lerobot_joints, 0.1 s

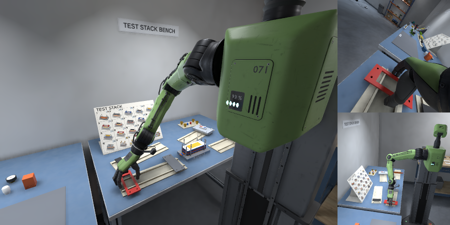R joints -54 63 105 -17 65, 248 -419 24, -2 0 -100, 100 -4 -2, 69, tips 15 5 124, 24 89 126, 7 88 125, -10 41 66. Torso joints 827. Base. Camera 421 160 559, -53 -78 -32, -83 56 1
{"j1.pos": -53.6, "j2.pos": 62.9, "j3.pos": 105.5, "j4.pos": -16.7, "j5.pos": 64.6, "grip.pos": 72, "thumb_x.pos": 14.6, "thumb_y.pos": 4.5, "thumb_z.pos": 124.2, "index_x.pos": 23.7, "index_y.pos": 88.7, "index_z.pos": 125.8, "middle_x.pos": 6.6, "middle_y.pos": 88.4, "middle_z.pos": 125.4, "ring_x.pos": -9.9, "ring_y.pos": 40.6, "ring_z.pos": 65.7, "t1.pos": 827.2, "forward.pos": 0.0, "left.pos": 0.0, "turn_left.pos": 0.0}

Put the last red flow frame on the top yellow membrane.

{"j1.pos": -53.7, "j2.pos": 62.8, "j3.pos": 105.5, "j4.pos": -16.8, "j5.pos": 64.6, "grip.pos": 63, "thumb_x.pos": 14.6, "thumb_y.pos": 13.5, "thumb_z.pos": 124.2, "index_x.pos": 23.7, "index_y.pos": 82.7, "index_z.pos": 125.8, "middle_x.pos": 6.6, "middle_y.pos": 80.4, "middle_z.pos": 125.4, "ring_x.pos": -9.8, "ring_y.pos": 40.6, "ring_z.pos": 65.4, "t1.pos": 827.2, "forward.pos": 0.0, "left.pos": 0.0, "turn_left.pos": 0.0}
